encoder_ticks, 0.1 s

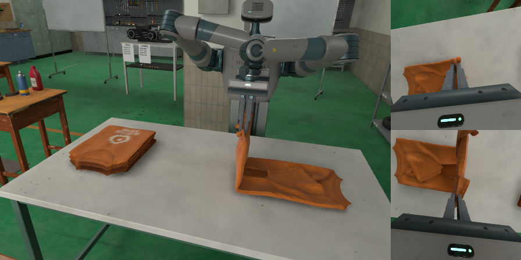R joints 118 12 -99 111 -71 78 -83, 481 43 251, 10 1 -99, 0 -100 -1, 7. L joints 109 18 -99 85 97 -83 66, 693 44 252, 21 0 -98, 0 -100 0, 7. Torso joints 656. Base. Camera 1552 116 627, -88 -25 -41, -28 96 1
3388,2181,925,3316,1236,2937,1098,7,3294,2248,918,3016,3154,1101,2803,7,656,0,0,2048

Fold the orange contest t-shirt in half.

3395,2146,933,3286,1242,2946,1103,5,3299,2275,921,3029,3158,1091,2788,5,656,0,0,2048
